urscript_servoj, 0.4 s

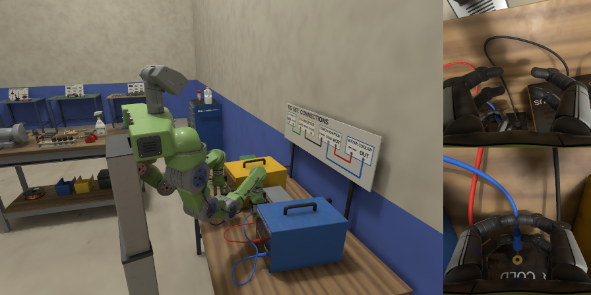R joints -30 19 26 58 133 131 84, 517 57 48, -2 1 -100, 20 98 1, 0, tips 18 -8 132, 18 7 131, -18 13 130, -18 -13 130. L joints 1 -52 83 84 62 -150 -50, 358 201 120, 0 0 -100, 37 93 0, 40, tips 18 28 131, 18 -28 131, -18 -28 131, -18 28 131. Torso joints 747. Base. Camera -110 -922 877, 38 86 -35, 91 -41 -2
servoj([-0.5191, 0.3390, 0.4604, 1.0108, 2.3218, 2.2948, 1.4629]) # right
rq_move(255) # right
set_thumb([0.018, -0.008, 0.132]) # right
set_index([0.018, 0.007, 0.131]) # right
set_middle([-0.018, 0.013, 0.130]) # right
set_ring([-0.018, -0.013, 0.130]) # right
servoj([0.0139, -0.9153, 1.4402, 1.4583, 1.0841, -2.6187, -0.8806]) # left
rq_move(174) # left
set_thumb([0.018, 0.028, 0.131]) # left
set_index([0.018, -0.028, 0.131]) # left
set_middle([-0.018, -0.028, 0.131]) # left
set_ring([-0.018, 0.028, 0.131]) # left
set_torso([0.747])
set_base([0.000, 0.000, 0.0000])

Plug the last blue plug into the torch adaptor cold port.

servoj([-0.4931, 0.4027, 0.4299, 0.9545, 2.3335, 2.2786, 1.4563]) # right
set_thumb([0.018, 0.013, 0.114]) # right
set_index([0.018, -0.024, 0.104]) # right
set_middle([-0.018, -0.015, 0.108]) # right
set_ring([-0.018, 0.015, 0.108]) # right
servoj([0.0138, -0.9161, 1.4403, 1.4591, 1.0841, -2.6187, -0.8805]) # left
